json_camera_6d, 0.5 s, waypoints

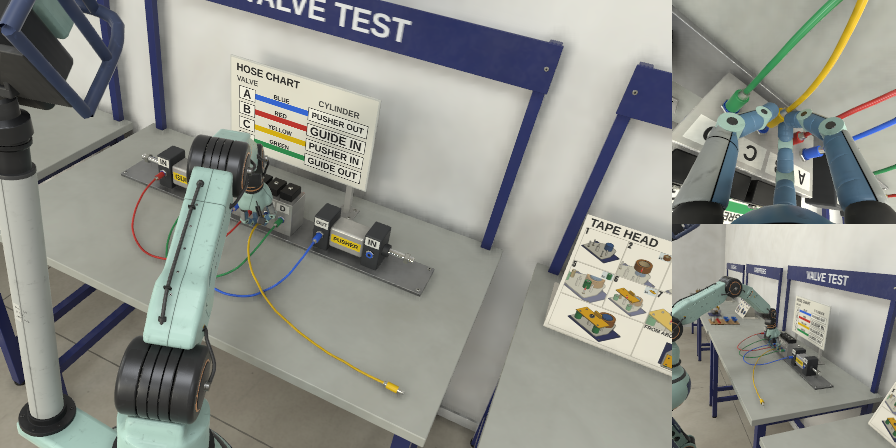R -214 -12 1580, -1 57 82, -98 -18 11, 7, tips 0 -16 149, 3 7 144, -9 7 147. Base. Camera 1032, 11 -79 -60
{"arm": {"position": [-0.214, -0.012, 1.580], "rotation": [-0.217, 0.799, -0.561, -0.976, -0.184, 0.115], "gripper": 0.007, "thumb": [0.000, -0.016, 0.149], "index": [0.003, 0.007, 0.144], "middle": [-0.009, 0.007, 0.147]}, "base": [0.000, 0.000, 0.000]}

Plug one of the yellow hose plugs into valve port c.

{"arm": {"position": [-0.212, -0.016, 1.585], "rotation": [-0.216, 0.803, -0.556, -0.976, -0.180, 0.119], "gripper": 0.000, "thumb": [0.000, 0.009, 0.136], "index": [-0.005, -0.012, 0.133], "middle": [-0.002, 0.002, 0.143]}, "base": [0.000, 0.000, 0.000]}
